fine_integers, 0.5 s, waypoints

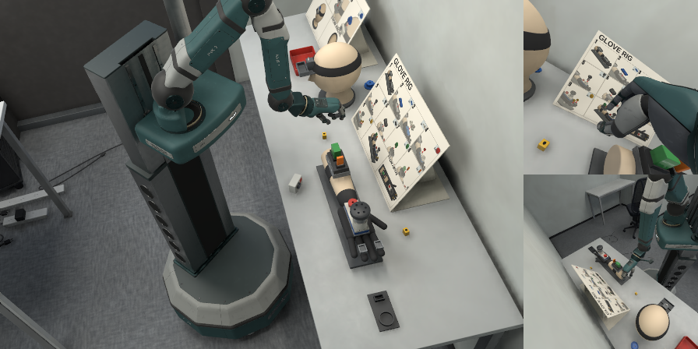R 332 372 164, 8 31 -95, 73 63 26, 16, tips 15 25 124, 15 68 125, 6 44 74. Base. Camera 1012 -603 1383, -47 42 -78, 77 62 -13
33167,37170,16428,-12367,-27896,-4880,1635,1485,2480,12421,1515,6846,12548,586,4384,7442,0,0,0

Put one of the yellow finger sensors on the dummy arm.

44340,32486,19915,-13108,-30206,-3001,1632,1501,2436,12464,1544,6876,12553,574,4402,7472,-1,-1,4
